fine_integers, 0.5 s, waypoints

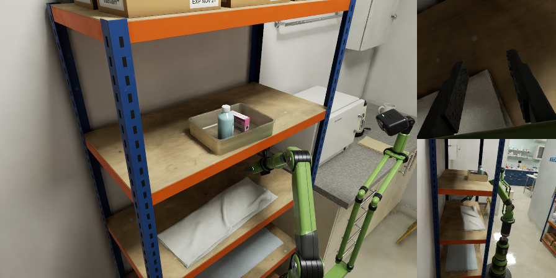R 528 -299 1018, 75 -10 -65, -16 -99 -4, 46. Camera -253 595 1875, 67 -54 -50, -63 -78 -1
52805,-29940,101768,28109,-2528,12992,4637

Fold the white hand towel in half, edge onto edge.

37590,-26741,100798,28776,-5221,8555,4637
